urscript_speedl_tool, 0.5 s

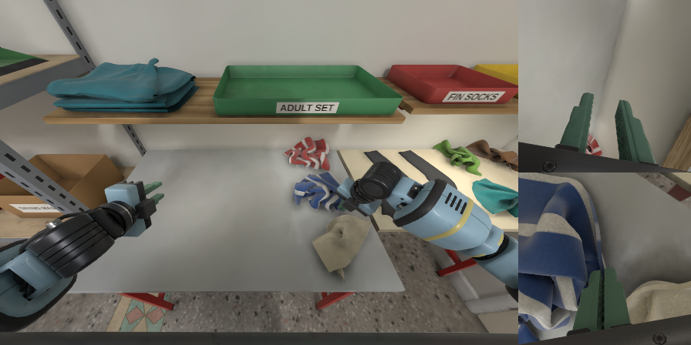R 291 514 334, -1 96 27, 71 19 -68, 3. L -275 369 290, 4 48 88, 0 -88 48, 24. Base. Head 0 46. Camera 1305, 0 72 70, 100 0 0

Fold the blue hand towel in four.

speedl(in_tool([-0.048, -0.031, -0.093, 0.08, 0.25, -0.43]), a=5) # right
rq_move(255) # right
speedl(in_tool([0.000, 0.000, 0.000, 0.00, 0.00, 0.00]), a=5) # left
rq_move(199) # left
set_base([0.000, 0.000, 0.000])
set_head([0.00, 0.00])
